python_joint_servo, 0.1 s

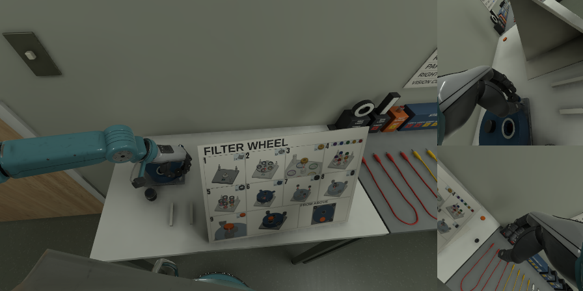R joints 40 57 5 99 71 -98 -11, 468 -438 343, 0 0 -100, 92 39 0, 34, tips 15 22 125, 24 72 125, 6 71 125. L joints 51 59 -78 112 53 -39 12, 415 198 69, -1 0 -100, -68 73 1, 23, tips 15 -28 123, 24 -65 125, 6 -66 125. Torso joints 370. Base. Head 10 52. Camera 122 14 619, 60 11 -79, 18 -98 0
right.servo_j([0.695, 0.989, 0.090, 1.735, 1.244, -1.714, -0.194])
right.gripper.move(0.034)
right.move_thumb(0.015, 0.022, 0.125)
right.move_index(0.024, 0.072, 0.125)
right.move_middle(0.006, 0.071, 0.125)
left.servo_j([0.893, 1.034, -1.356, 1.956, 0.923, -0.678, 0.205])
left.gripper.move(0.023)
left.move_thumb(0.015, -0.028, 0.123)
left.move_index(0.024, -0.065, 0.125)
left.move_middle(0.006, -0.066, 0.125)
torso.move(0.370)
base.move(0.000, 0.000, 0.000)
head.move(0.181, 0.909)

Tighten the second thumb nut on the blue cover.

right.servo_j([0.697, 0.989, 0.089, 1.734, 1.243, -1.714, -0.195])
right.move_thumb(0.015, 0.022, 0.124)
left.servo_j([0.620, 0.957, -1.085, 2.073, 0.479, -0.964, 0.747])
left.gripper.move(0.024)
left.move_thumb(0.015, -0.027, 0.124)
